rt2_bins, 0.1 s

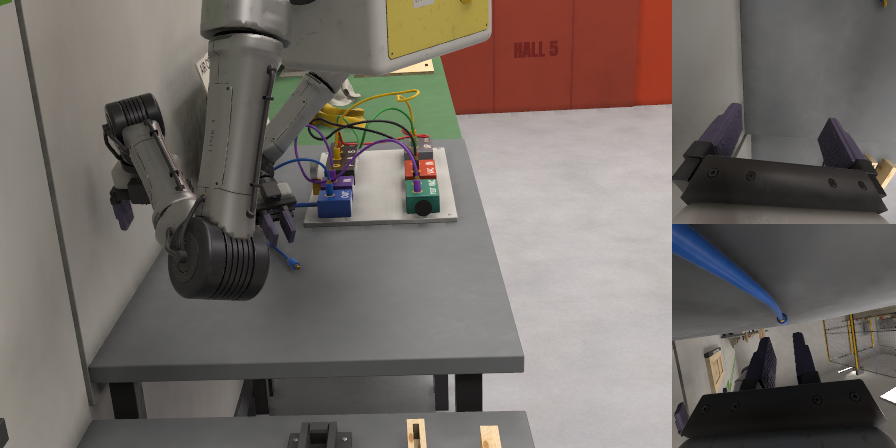R 330 -82 51, -75 38 -55, -45 -89 0, 24. L 308 223 188, 13 -20 -97, -86 -51 -1, 94. Base. Camera -772 1081 665, 60 -72 -35, -78 -62 -6

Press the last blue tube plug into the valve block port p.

0 120 132 126 127 127 128 192 128 128 128 128 128 128 0 128 128 128
